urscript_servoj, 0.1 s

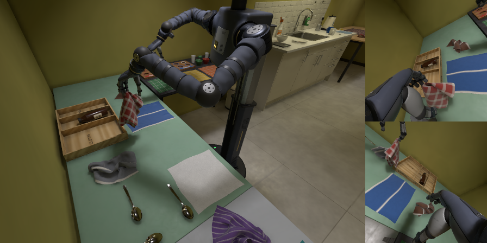R joints 47 91 -56 133 63 -50 36, 423 -325 311, 0 -1 -100, 97 26 0, 96, tips 15 -12 123, 21 106 124, 4 107 125, -13 107 122, -28 105 102. L joints 61 29 -57 92 60 -71 8, 598 65 302, -1 0 -100, -72 69 1, 67, tips 15 -6 124, 21 -88 126, 4 -87 126, -13 -88 122, -27 -89 109. Torso joints 849. Base. Camera 585 894 732, -23 -76 -61, -96 28 2
servoj([0.8131, 1.5960, -0.9857, 2.3154, 1.0980, -0.8759, 0.6232]) # right
rq_move(0) # right
set_thumb([0.015, -0.012, 0.123]) # right
set_index([0.021, 0.106, 0.124]) # right
set_middle([0.004, 0.107, 0.125]) # right
set_ring([-0.013, 0.107, 0.122]) # right
set_little([-0.028, 0.105, 0.102]) # right
servoj([1.0654, 0.5072, -0.9939, 1.6061, 1.0419, -1.2377, 0.1401]) # left
rq_move(78) # left
set_thumb([0.015, -0.006, 0.124]) # left
set_index([0.021, -0.088, 0.126]) # left
set_middle([0.004, -0.087, 0.126]) # left
set_ring([-0.013, -0.088, 0.122]) # left
set_little([-0.027, -0.089, 0.109]) # left
set_torso([0.849])
set_base([0.000, 0.000, 0.0000])

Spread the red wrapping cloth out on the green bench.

servoj([0.8113, 1.6027, -0.9874, 2.3149, 1.1011, -0.8679, 0.6196]) # right
set_thumb([0.016, -0.012, 0.123]) # right
set_middle([0.004, 0.106, 0.125]) # right
set_ring([-0.012, 0.107, 0.121]) # right
servoj([1.0771, 0.4502, -1.0049, 1.5661, 1.0455, -1.2291, 0.1125]) # left
set_thumb([0.014, -0.005, 0.124]) # left
set_middle([0.004, -0.087, 0.125]) # left
set_ring([-0.013, -0.089, 0.121]) # left
set_base([0.000, 0.000, 0.0354])
